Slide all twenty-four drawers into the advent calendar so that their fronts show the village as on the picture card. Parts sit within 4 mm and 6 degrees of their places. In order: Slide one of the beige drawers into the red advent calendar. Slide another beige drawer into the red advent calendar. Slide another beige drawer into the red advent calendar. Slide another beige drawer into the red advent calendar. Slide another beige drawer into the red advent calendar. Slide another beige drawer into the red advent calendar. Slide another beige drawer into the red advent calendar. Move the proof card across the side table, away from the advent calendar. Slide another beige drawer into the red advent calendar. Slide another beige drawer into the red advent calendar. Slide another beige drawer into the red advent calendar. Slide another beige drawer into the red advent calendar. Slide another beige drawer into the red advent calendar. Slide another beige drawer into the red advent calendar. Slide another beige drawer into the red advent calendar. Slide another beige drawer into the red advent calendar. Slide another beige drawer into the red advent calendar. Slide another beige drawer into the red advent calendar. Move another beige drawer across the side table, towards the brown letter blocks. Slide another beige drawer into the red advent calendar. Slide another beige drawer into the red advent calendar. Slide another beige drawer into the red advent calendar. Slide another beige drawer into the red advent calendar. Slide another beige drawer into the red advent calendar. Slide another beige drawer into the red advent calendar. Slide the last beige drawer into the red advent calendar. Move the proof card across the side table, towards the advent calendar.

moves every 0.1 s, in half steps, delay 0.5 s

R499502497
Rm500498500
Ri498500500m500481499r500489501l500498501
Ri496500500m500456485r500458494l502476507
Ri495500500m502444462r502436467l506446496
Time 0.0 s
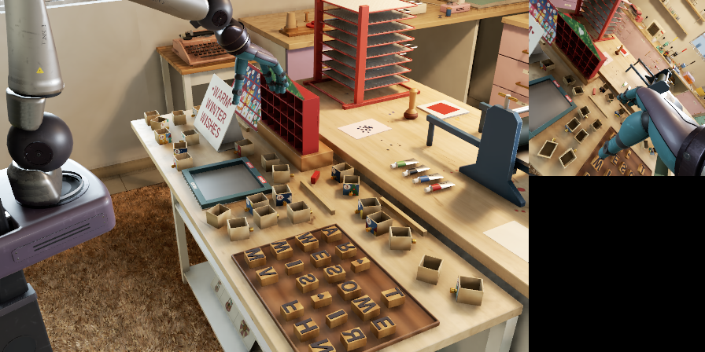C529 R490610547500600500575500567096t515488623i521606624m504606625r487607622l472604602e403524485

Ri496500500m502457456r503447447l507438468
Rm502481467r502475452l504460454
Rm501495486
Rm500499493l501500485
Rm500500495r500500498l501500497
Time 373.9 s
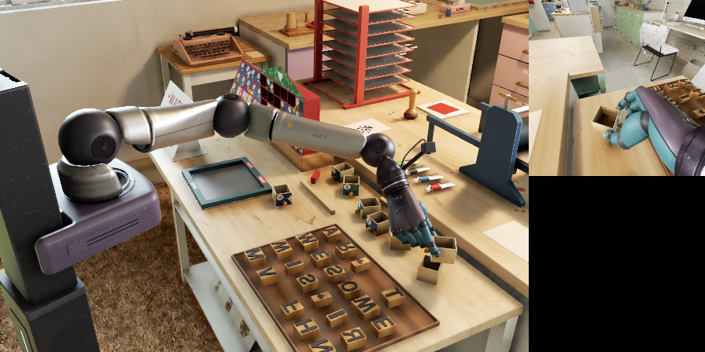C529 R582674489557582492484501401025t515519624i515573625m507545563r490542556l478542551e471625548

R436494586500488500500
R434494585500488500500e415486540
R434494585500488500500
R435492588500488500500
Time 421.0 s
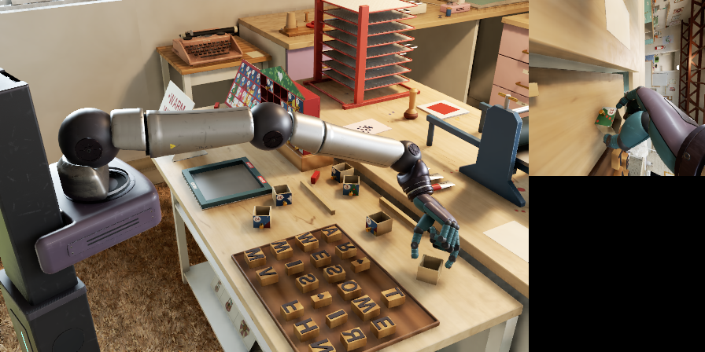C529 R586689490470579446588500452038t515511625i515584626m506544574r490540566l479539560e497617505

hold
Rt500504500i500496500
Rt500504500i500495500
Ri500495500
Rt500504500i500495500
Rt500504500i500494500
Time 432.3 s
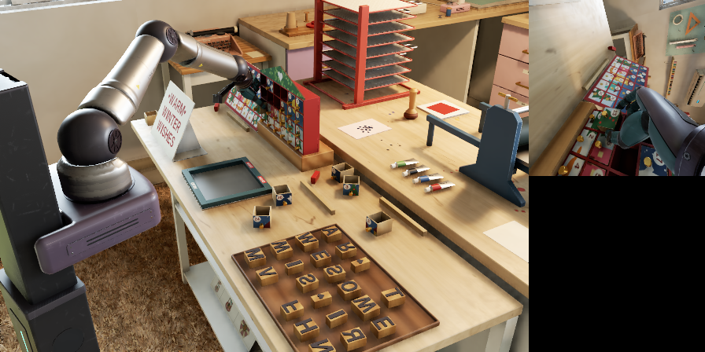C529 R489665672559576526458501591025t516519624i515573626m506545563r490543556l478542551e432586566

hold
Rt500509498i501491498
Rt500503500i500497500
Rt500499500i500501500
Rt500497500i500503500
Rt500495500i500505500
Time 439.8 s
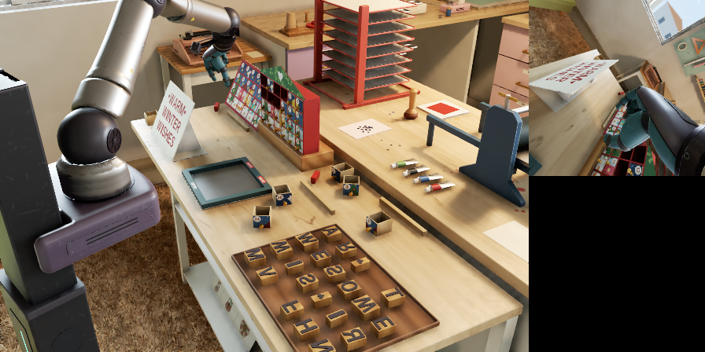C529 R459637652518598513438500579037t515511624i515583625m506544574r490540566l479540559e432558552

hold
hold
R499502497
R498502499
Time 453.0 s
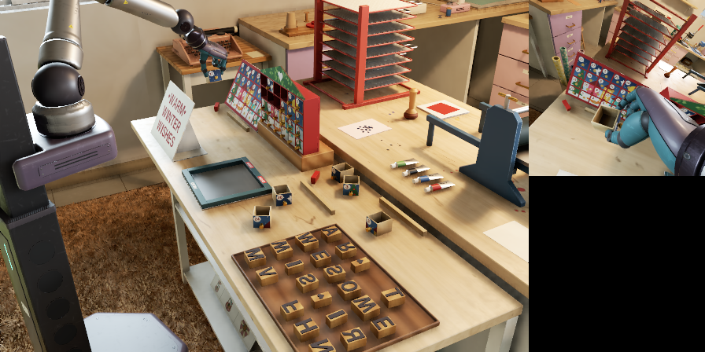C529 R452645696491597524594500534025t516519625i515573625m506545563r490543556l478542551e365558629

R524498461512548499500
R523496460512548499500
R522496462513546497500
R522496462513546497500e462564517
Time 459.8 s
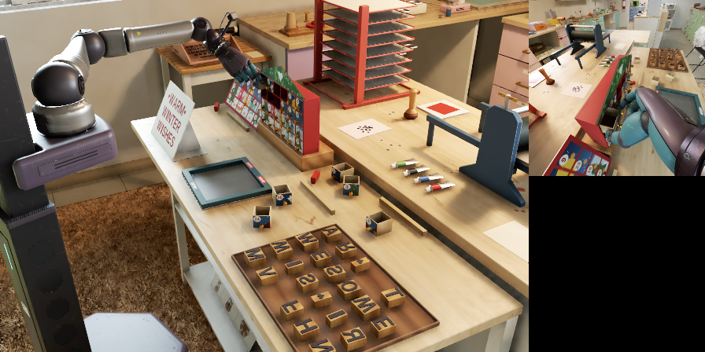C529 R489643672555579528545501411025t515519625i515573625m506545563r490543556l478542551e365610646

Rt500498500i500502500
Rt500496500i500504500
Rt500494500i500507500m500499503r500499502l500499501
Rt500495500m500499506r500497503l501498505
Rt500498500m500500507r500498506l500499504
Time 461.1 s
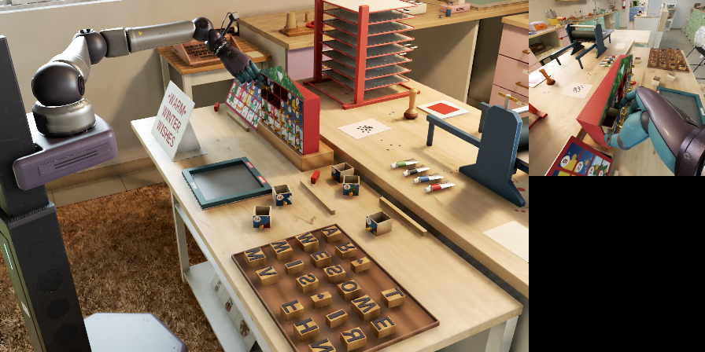C529 R489644672555579528545501411034t515513625i515581626m506544572r490540562l478539557e364610646

Rt500511500i500488500
R503502499t500510500i500489500m500500501
R510502503t500504500i500498500
R517500506t500504499i500495499m500500499r500500499
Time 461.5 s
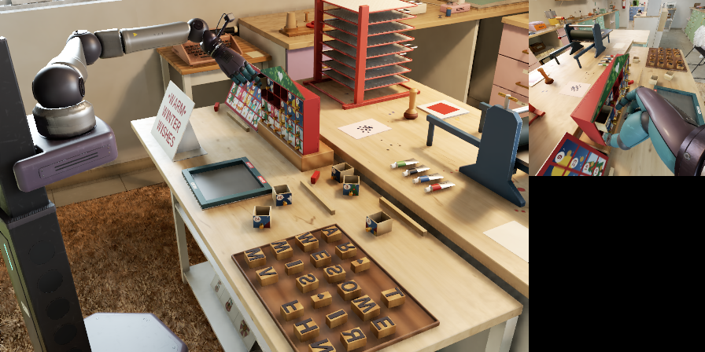C529 R485644671555578528545501411033t515513625i515580626m506544574r490540565l478539559e360611646

R522500509t500503500i500497500m499500500r499500500
R525498508t500504500
R522498509
R520500506t500503499i500497499m501500500
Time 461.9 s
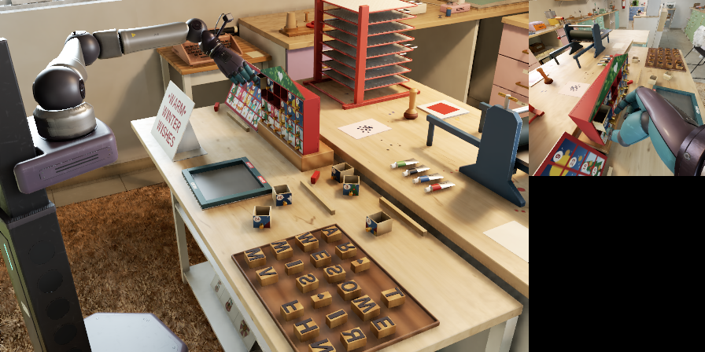C529 R484644671555578528545501411014t515526624i515566625m506544575r490540566l479539559e360611646

R515500505500500500500t500507498i501492498m501500497r500501498l500501498
R511500501r501500497l500500497
Rt500503499i500497499m500500497
Rt500503499m500500497r500500497l500500498
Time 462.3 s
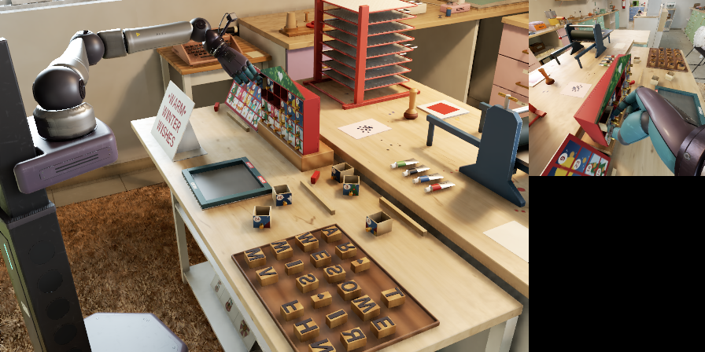C529 R488644672555579528545501411009t515529624i515564625m506543574r490540566l479539559e365611646

Rt500505499i500499500m500500497r500500497l501501498
Rt500506499i500498500m500500497l501501498
Rt500507498i500497499m500500497r500500497l501501498
R500500496t501506498
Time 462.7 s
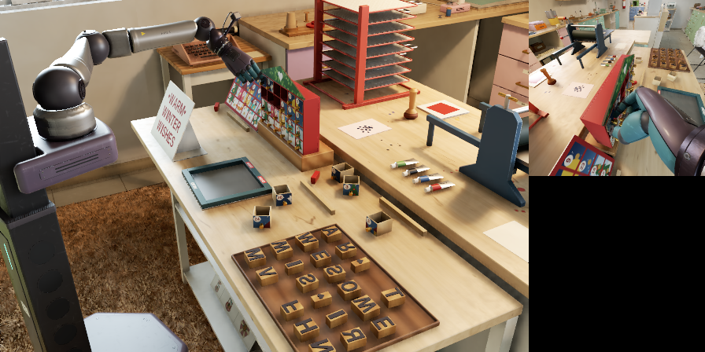C529 R490644674555579528545501411004t515531624i516558624m507543572r490540564l479539557e367611647

R490498493t500501500i500501500m499500500r499500500l501500500
R479496489t500493502i499508502m500500502r500500502l500500503
R467494477500498500500t499489502i498512502m500498505r500500506
R460492464500494500500t500489502i499512502l500499503
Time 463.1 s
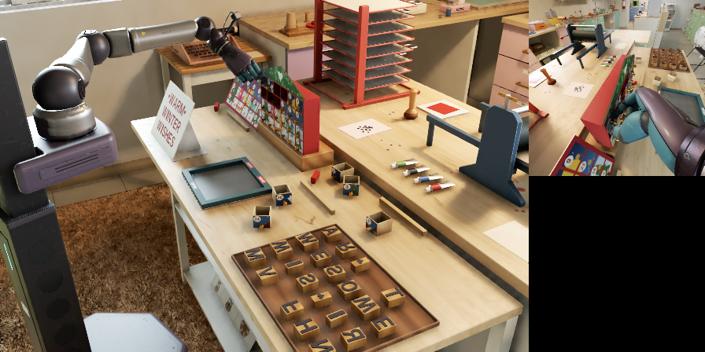C529 R491644673555579528545501410000t515536623i516556623m507544568r490540560l479540554e367611647

R463496445500488500500t500490501i499510501m500499504r500501503l500500502
R471504429499484502500r500500502l500500502
R484512409499480502500t500493500i500506500l500500502
R493516395499478502500t500496500i500503500m500501501e465440485
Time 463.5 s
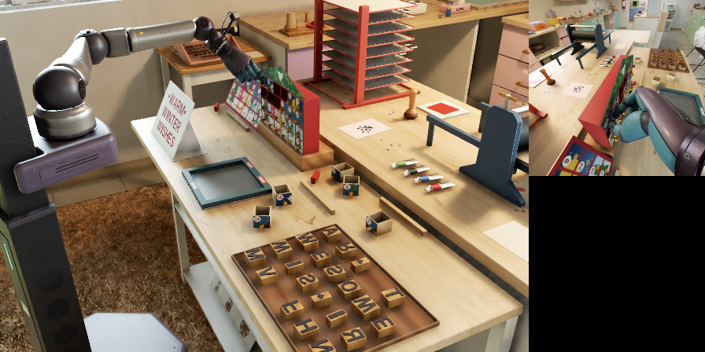C529 R488643672555579528545500411005t515532624i516561624m507543569r490540562l479540556e364610646

R501520384499476502500t500495500i500505500l500499501
R504520377498476499500t500496500i500504500
R508522378498476499500t500496500i500504500
R510524384498476499500t500496500i500504500
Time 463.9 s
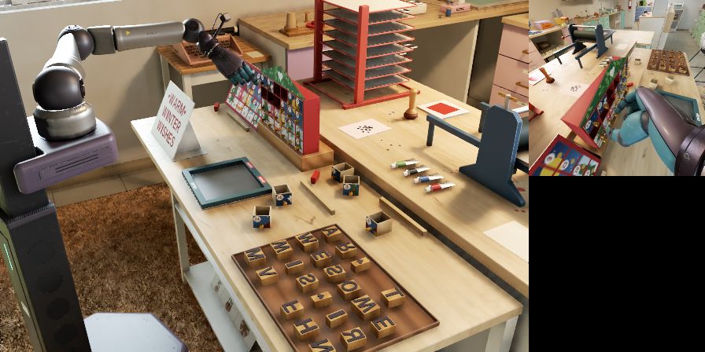C529 R483643662552579533552501415020t515522625i515571625m507542573r490540566l479540559e354605645

R510524397499478502500
R508522410499482502500
R509520417497484501500t500498500i500502500e639314373
R507518420497484501500
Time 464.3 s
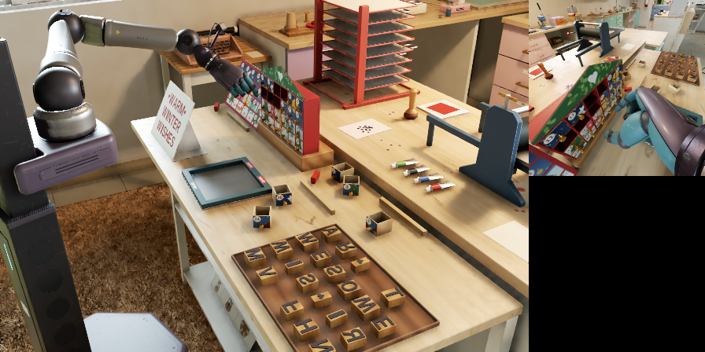C529 R483646643546579539564501423028t515517625i515577625m507543574r490540566l479539560e353589641

R509516421498482499500i500501500e637378350
R510518418501480498500t500498500i500501500e613422367
R510522409501478498500t500499500
R511524400500478500500t500498500i500502500
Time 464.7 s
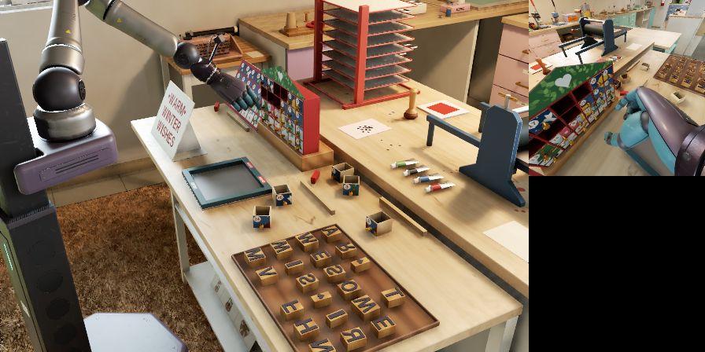C529 R484650627541580544572501431032t515514625i515580625m507543574r490540566l479539560e373557627

R509524395500476500500i500501500
R508524392500474500500i500501500
R509524390500474500500
R511526386500474500500t500499500i500501500
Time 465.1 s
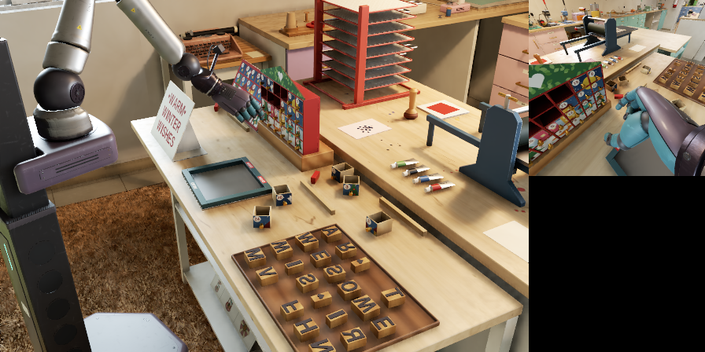C529 R485653613536580547579500439034t515513625i515581625m507543574r490540566l479539560e397542604

R512530383499474502500
R514534379499474502500
R515534378500474500500e541514388
R513534377500474500500
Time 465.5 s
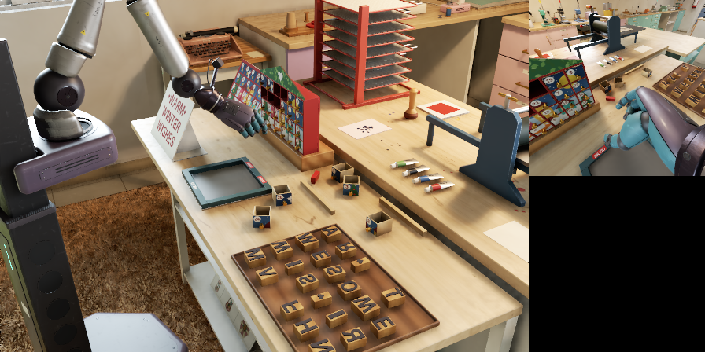C529 R487657596529581551587500451036t515511625i515582625m507543574r490540566l479539560e412539584

R509532381500474500500
R506530386499474502500
R506528395499476502500
R505528406500478500500
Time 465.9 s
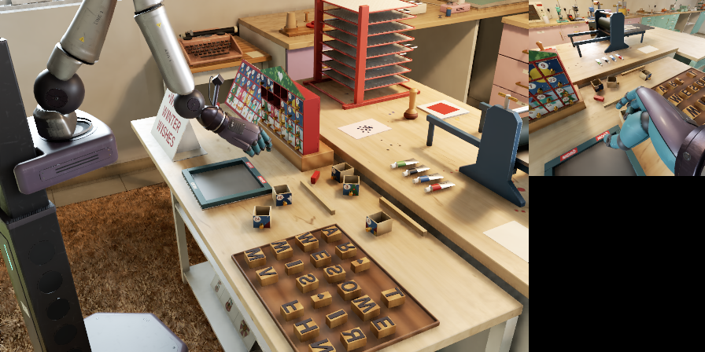C529 R489662576521581554593500464037t515511625i515583625m507543574r490540566l479539560e423542565

R507540416498480499500
R507546425498482499500
R503558437498486499500
R504562448500488500500
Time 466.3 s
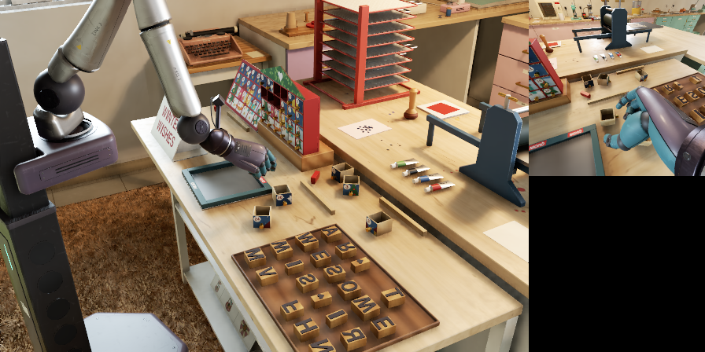C529 R490665557512581557598501478037t515511625i515583625m507543574r490540566l479539560e428547549

R503564463
R503564477500496500500
R501560489
R500550496
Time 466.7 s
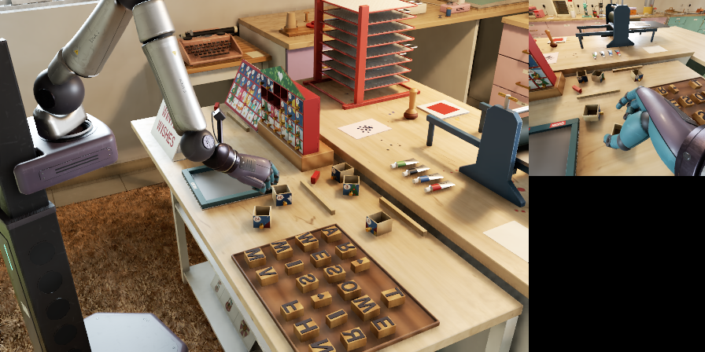C529 R491669543506582557599500489037t515511625i515583625m507543574r490540566l479539560e433553540

hold
R495518502
hold
hold
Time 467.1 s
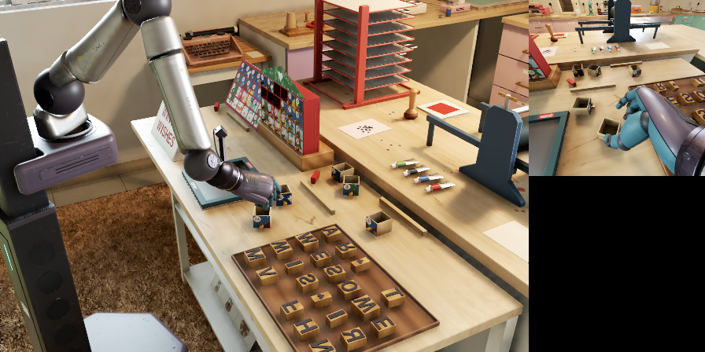C529 R492678538504582558600500492037t515511625i515583625m507543574r490540566l479539560e438561536

hold
hold
hold
hold
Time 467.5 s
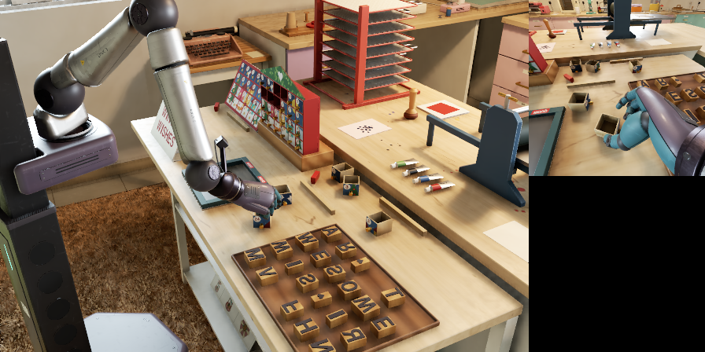C529 R492681538504582557600500492037t515511625i515583625m507543574r490540566l479539560e440563535

R496500503
hold
hold
R499502502
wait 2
R499518497
R494538499499498502500
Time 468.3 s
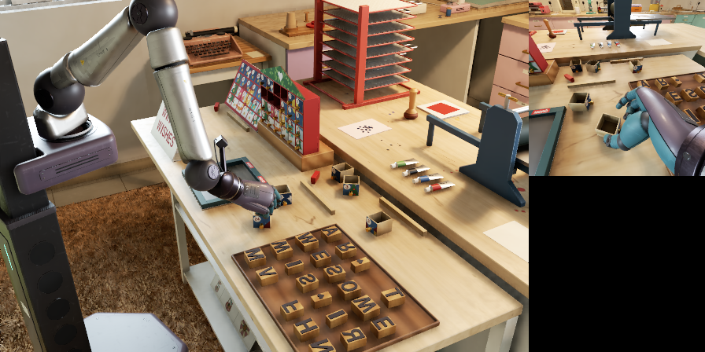C529 R492681538505582557600500492037t515511625i515583625m507543574r490540566l479539560e439563535

R494556499
R496552498
R493556501
R496550500
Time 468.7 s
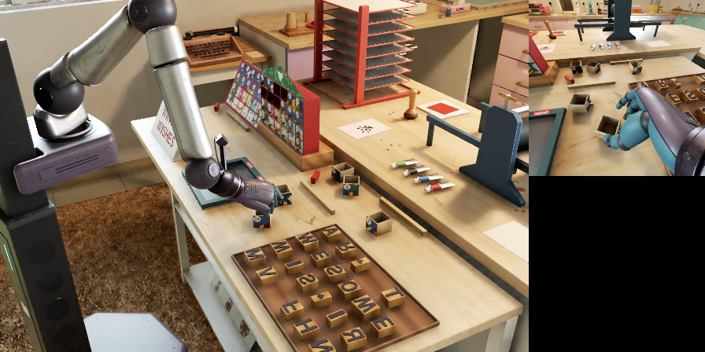C529 R492679538505582557600500492037t515511625i515583625m507543574r490540566l479539560e439562535

hold
R495526502
hold
hold
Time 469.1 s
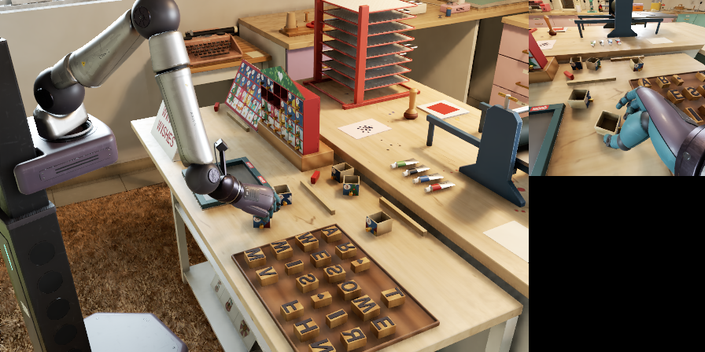C529 R491685538504582557600500493037t515511625i515583625m507543574r490540566l479539560e441566534

hold
Rt500505500i500495500
hold
Ri500495500
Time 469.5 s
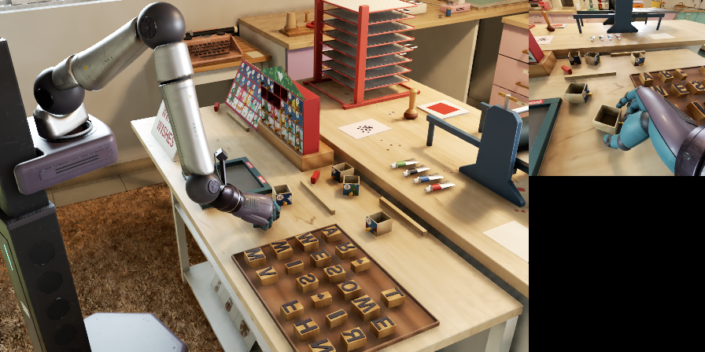C529 R491690538504582557600500493037t515511625i515583625m507543574r490540566l479539560e443570533

Rt500504500i500495500
Rt500504500i500495500
Ri500495500
Rt500504500i500495500
Rt500502500i500497500
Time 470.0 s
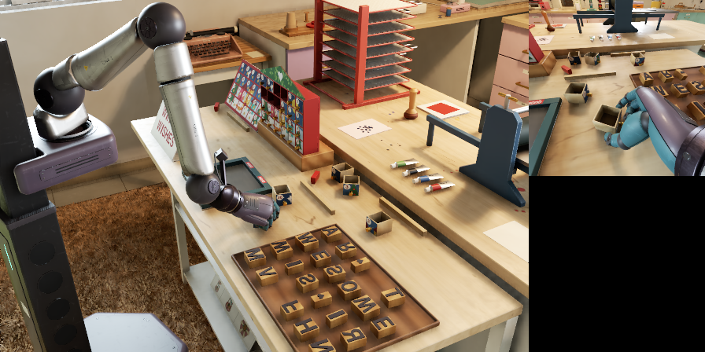C529 R491689538504582557600500493031t515515625i515578625m507543574r490540566l479539560e443570533

Rt501507499i501494499m500501499r500501498l500500499
Rt501511498i501489498m500500497r500500497l501500497
Rt501512498
Rt500513498i501487498m500500497r500500497
Rt501512498m500500497r500500497l501500497
Rm500500497
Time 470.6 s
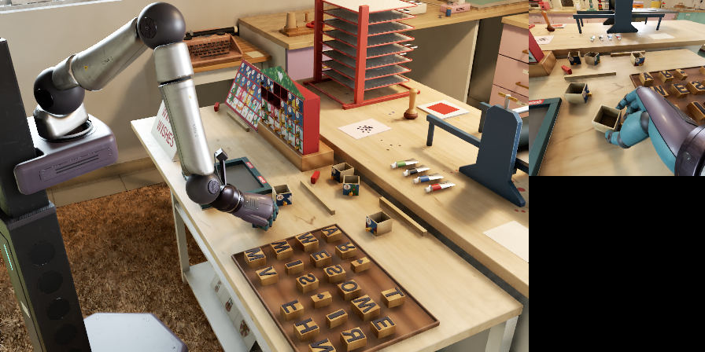C529 R491689538504582557600500493025t515518625i515573626m507543573r490540565l478539559e443570533

Ri502487497m500500497r500500497
Rm500500497r500500497l500500498
R497500501
R498490499m500500497r499501497l500501498
R500478500
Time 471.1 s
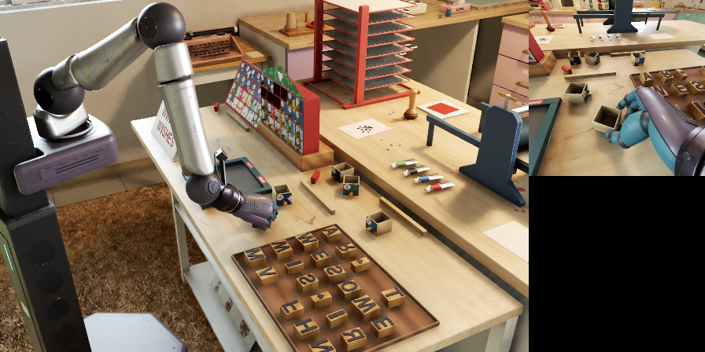C529 R491689538504582557600500493024t515519624i515573626m507543569r491540562l479539556e443570533

R498462504500502500500
R495454509503504499500i501488498m500501498r500501499l500501499
R492448521505510498500
R489450535507516499500
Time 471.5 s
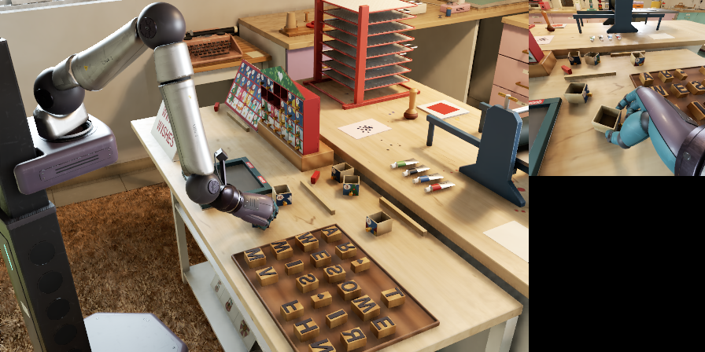C529 R491689538504582557600500493024t515518624i515572625m507543566r491540559l479539553e443569533

R486456554512522499500m500501500r500502499l500501499
R483462568514526498500
R482470576515528497500
R482474579515528497500
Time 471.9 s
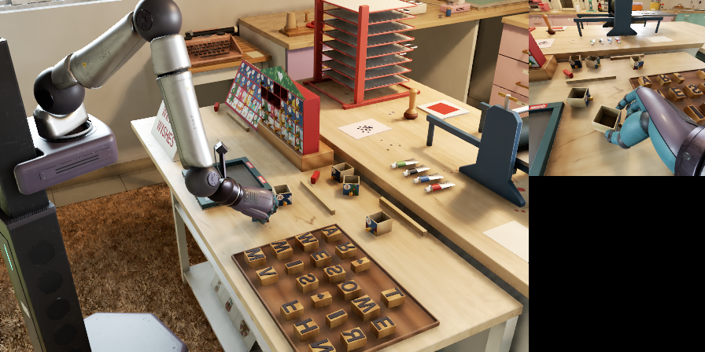C529 R491683539505582557600500492025t515519624i515572625m507544563r490541557l479541552e440563535

R482492579513526496500
R488494577514526494500
R483506577513524496500
R484508575512524495500
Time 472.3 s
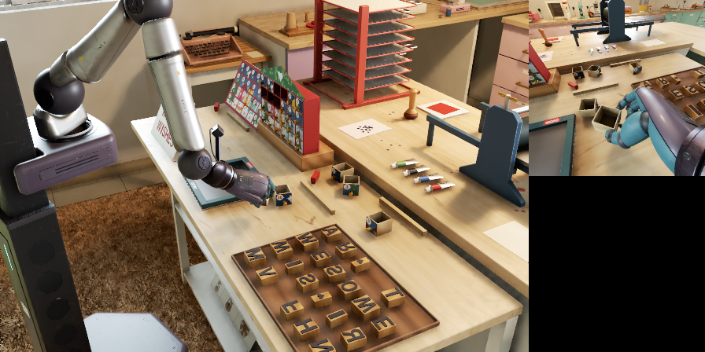C529 R489675548513578562598500479025t515519624i515573626m507545563r490543556l478542551e434555541

R482508574510524494500
R482512574509522496500
R481512573509522496500
R482512571506522496500
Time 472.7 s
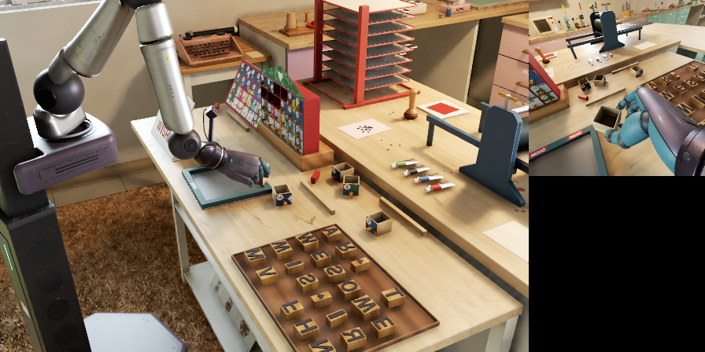C529 R488668561525572565593500464025t515519624i515573626m507545563r490543556l478542551e433551548

R483508572506522496500
R486504571505520496500
R487504570504520497500
R490498569502520496500
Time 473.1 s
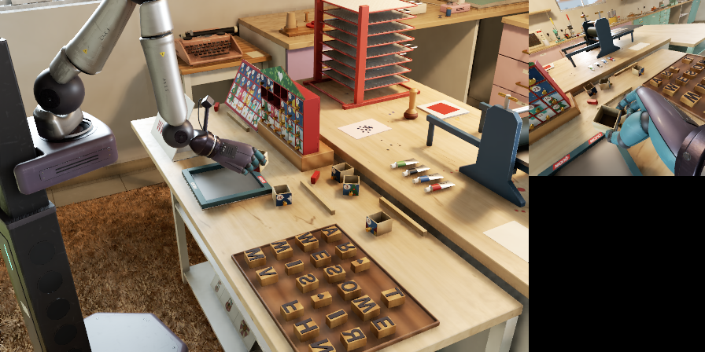C529 R486666574536567565587500451025t515519624i515573626m507545563r490543556l478542551e433550557

R489490571503520499500
R488488572501518498500
R488490572500518500500
R489490571499518502500
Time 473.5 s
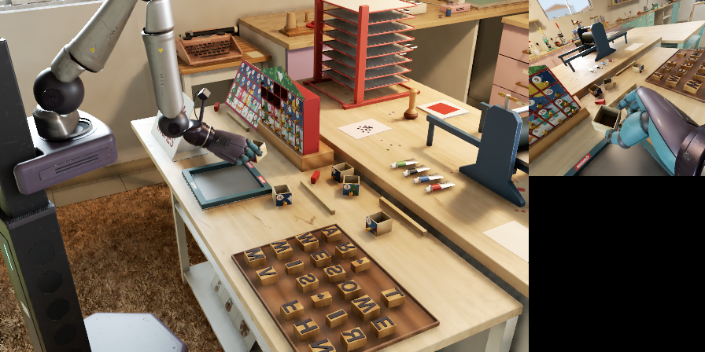C529 R484664586546564562581499441025t515519624i515573626m507545563r490543556l478542551e433551568

R487490570498518504500
R487488570496516503500
R487488574495516504500t500513498
R489488575495516504500
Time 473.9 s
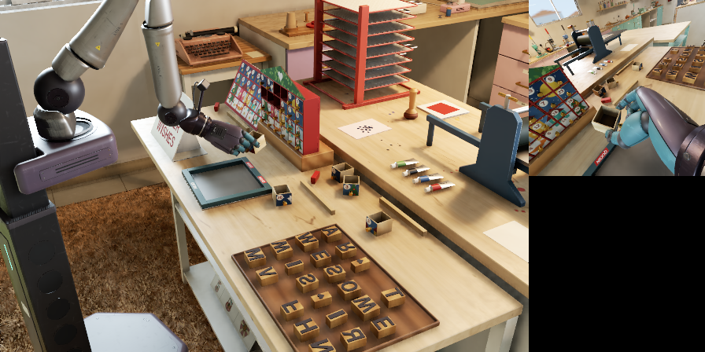C529 R483664598553563557574500432025t515519624i515573626m507545563r490543556l478542551e429550580

R489488575495516506500
R490490573494516508500
R491490574494514508500
R492490577495514511500
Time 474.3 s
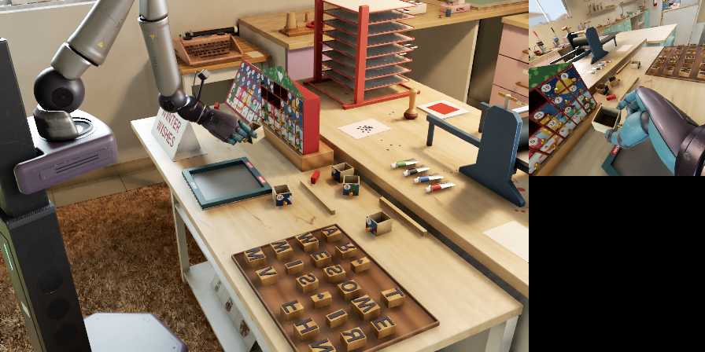C529 R481662610557565551566500425025t515519624i515573626m507545563r490543556l478542551e423548589

R491488580495514511500
R491486580494516512500
R491484580492516512500
R493484580492514512500
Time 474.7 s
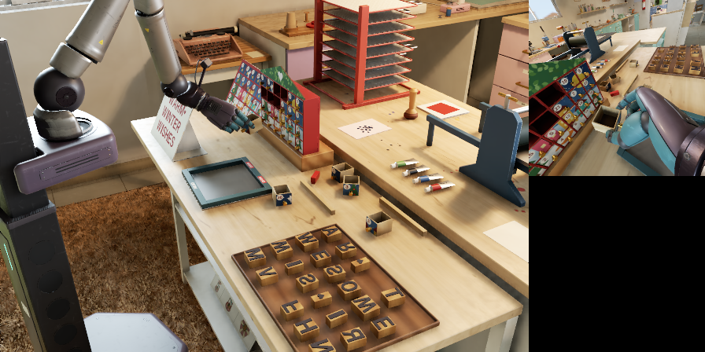C529 R480659623559568543559499419025t514519624i515573626m507545563r490543556l478542551e418548595

R499486576495512511500
R508490572495512511500
R517492563495510509500
R525494553496508507500
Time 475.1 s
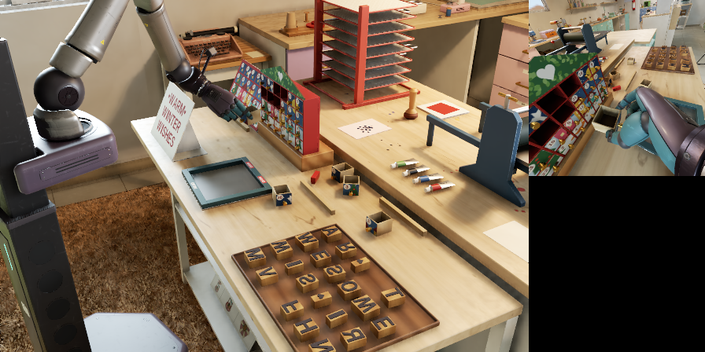C529 R478657636558574535552500415025t514519624i515573626m507545563r490543556l478542551e416549600

R531498540
R534500531501502503500
R532502521
R527502514
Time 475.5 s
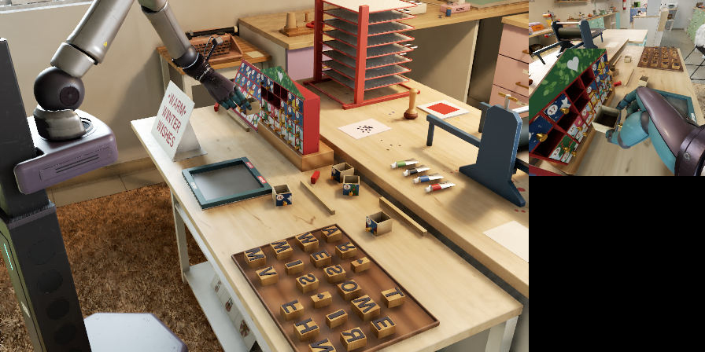C529 R479655649555578528545500411025t514519624i515573626m507545563r490543556l478542551e418554605

R517502506
hold
R503500499
hold
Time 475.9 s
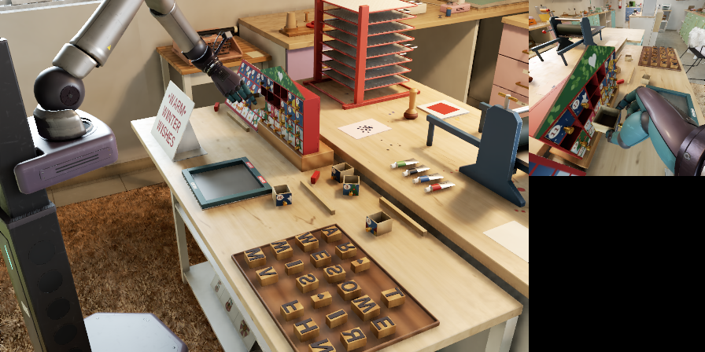C529 R484655657554580525543500410025t514519624i515573626m507545563r490543556l478542551e421558607

hold
hold
hold
R500502496
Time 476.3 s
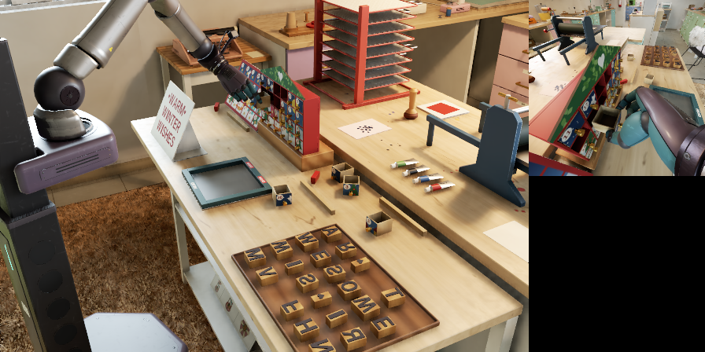C529 R487655658554580525543500410025t514519624i515573626m507545563r490543556l478542551e421559608

hold
hold
hold
R505498496501500498500
R509496496502498496500
R509496496
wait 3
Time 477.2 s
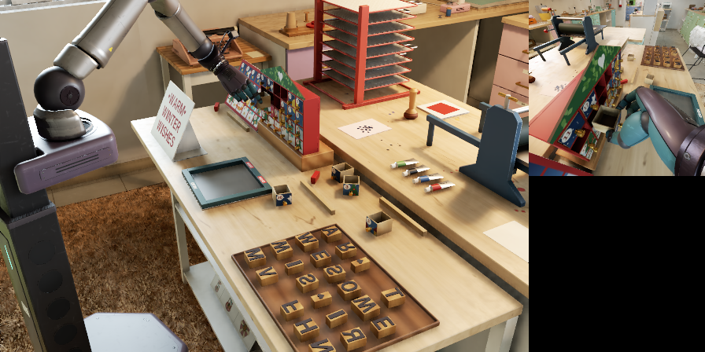C529 R487655658554580526543500410025t514519624i515573626m507545563r490543556l478542551e421559608

R501502498
R502504501
R504504502501500498500t502512498
R506504501
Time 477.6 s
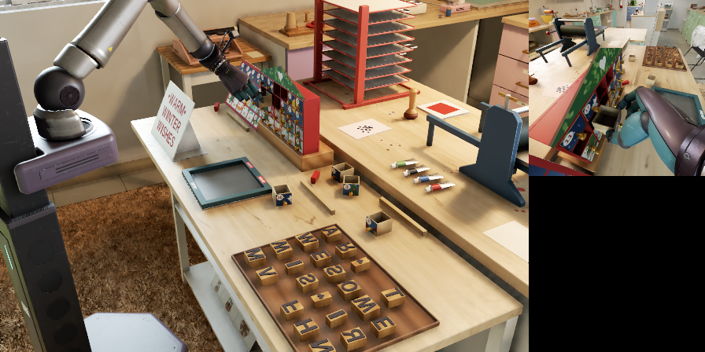C529 R488654658555579526543500410025t514519624i515573626m507545563r490543556l478542551e421559607

R511502501
R514500503
R516500504
R519500503
R519502503
R520502506
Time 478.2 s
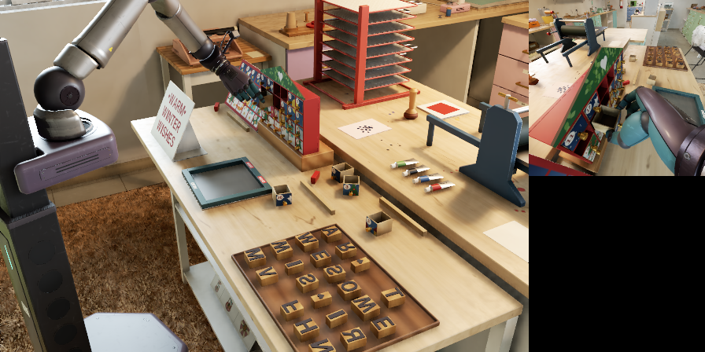C529 R489654658555579527543500410025t515519624i515573626m507545563r490543556l478542551e422560608

R520502506
R520502506
hold
R507500499
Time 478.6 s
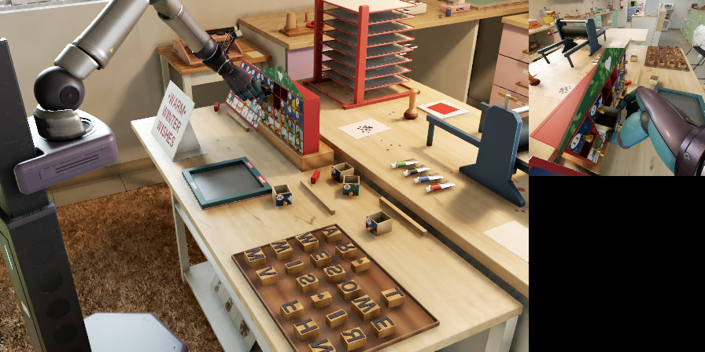C529 R492654659555579527544500410025t515518624i515572626m507545563r490543556l478542551e423561608

R504500497
hold
hold
hold
